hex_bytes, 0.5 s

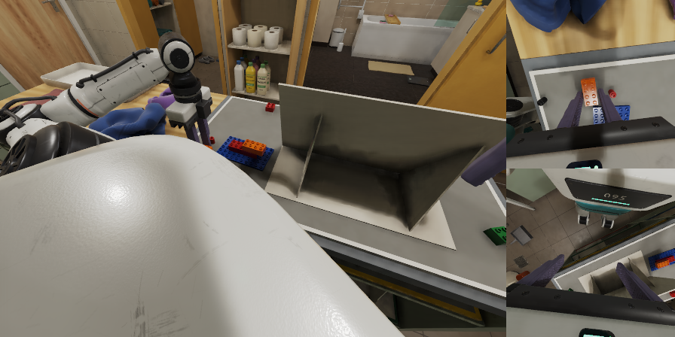R 208 98 32, 0 100 0, -58 0 82, 128. L -153 384 419, 0 100 0, 32 0 95, 38. Base. Head 54 49. Camera 415, 0 75 66, 100 0 0

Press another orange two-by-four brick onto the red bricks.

8008008008008008000007F57FE78C800800800FF2800800800800800
